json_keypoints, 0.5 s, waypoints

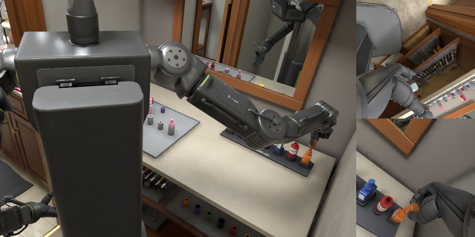R 77 -805 954, 0 0 -100, 53 -85 0, 15, tips 12 24 104, 20 50 105, 6 54 105, -8 36 47, -19 35 43. L 146 114 815, 64 -73 22, -5 25 97, 81, tips 13 10 103, 18 -89 104, 3 -90 105, -11 -90 102, -24 -88 86. Base. Camera -620 -2 1621, 78 -28 -56, -28 -96 8
{"right": {"points": [77.4, -805.1, 1074.0, 68.0, -790.3, 954.0, 86.6, -820.1, 954.1], "thumb": [11.9, 24.4, 104.1], "index": [20.2, 50.5, 104.8], "middle": [6.0, 53.8, 105.0], "ring": [-8.3, 36.4, 46.7], "little": [-18.5, 34.9, 42.8]}, "left": {"points": [68.3, 202.1, 788.6, 142.8, 126.7, 864.1, 148.2, 101.8, 766.7], "thumb": [12.7, 10.3, 103.3], "index": [17.7, -89.0, 104.3], "middle": [3.3, -89.5, 105.3], "ring": [-10.5, -90.1, 102.1], "little": [-23.6, -87.9, 85.7]}, "base": [0.0, 0.0, 0.000]}

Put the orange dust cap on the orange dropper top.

{"right": {"points": [79.1, -804.7, 1070.0, 72.7, -796.2, 950.1, 83.3, -813.2, 950.0], "thumb": [14.4, 37.5, 100.1], "index": [19.2, 47.2, 103.7], "middle": [5.1, 44.8, 101.9], "ring": [-8.4, 35.6, 47.1], "little": [-18.2, 35.0, 43.0]}, "left": {"points": [68.5, 201.8, 788.6, 143.0, 126.4, 864.1, 148.3, 101.4, 766.8]}}
